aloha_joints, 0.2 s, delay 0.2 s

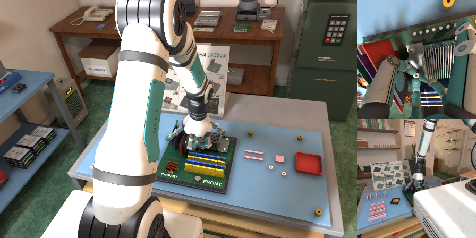R joints 1 36 112 11 30 145, 556 13 55, 3 9 -100, -91 -41 -7, 11, tips 0 -13 132, 107 -35 134, 7 11 132, -8 12 133, -107 -35 135. Torso joints 751. Base. Camera -115 -197 792, 70 28 -65, 29 -95 -10
[0.022, 0.635, 1.954, 0.188, 0.530, 2.536, 0.07, 0.000, -0.013, 0.132, 0.107, -0.035, 0.134, 0.007, 0.011, 0.132, -0.008, 0.012, 0.133, -0.107, -0.035, 0.135, 0.751, 0.000, 0.000, 0.000]

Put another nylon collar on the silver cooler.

[0.023, 0.637, 1.951, 0.188, 0.531, 2.536, 0.09, 0.000, -0.016, 0.133, 0.107, -0.035, 0.134, 0.008, 0.012, 0.132, -0.010, 0.013, 0.133, -0.108, -0.035, 0.135, 0.751, 0.000, 0.000, 0.000]
